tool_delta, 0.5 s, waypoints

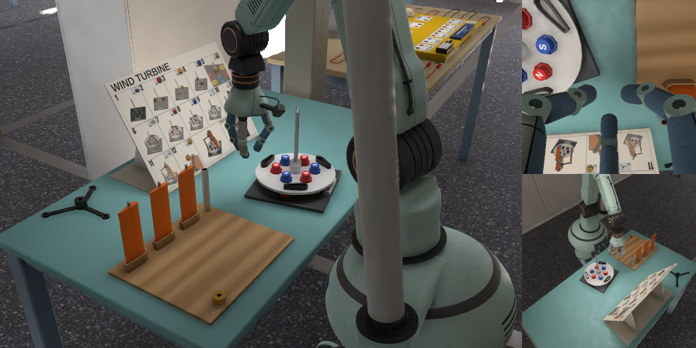R -32 552 1069, 0 100 1, -94 1 -34, 28, tips 0 -23 147, 19 11 146, -19 11 146. Base. Camera 713, 0 50 86, 100 0 0

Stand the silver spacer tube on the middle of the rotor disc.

R492579490499501433499t500501500i500500500m500500500 B500500500
